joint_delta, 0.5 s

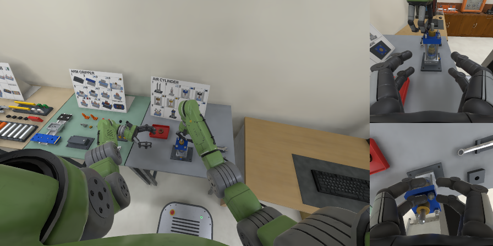R joints -31 7 48 49 132 132 -92, 499 52 148, 0 0 -100, -26 -97 0, 15, tips 19 -15 130, 18 16 130, -18 16 131, -18 -16 131. L joints 39 18 37 14 134 -165 41, 461 259 160, 0 -97 -26, -100 0 0, 72, tips 18 44 147, 18 -44 147, -18 -43 147, -18 44 146. Torso joints 826. Base. Camera 106 13 843, 58 8 -81, 14 -99 0

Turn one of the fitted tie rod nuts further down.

R500501499500500500502485t500507500i500491500m500495499r500503499 L500500499500500500500499t500500500i500500500m500500500r500500501 B500500500
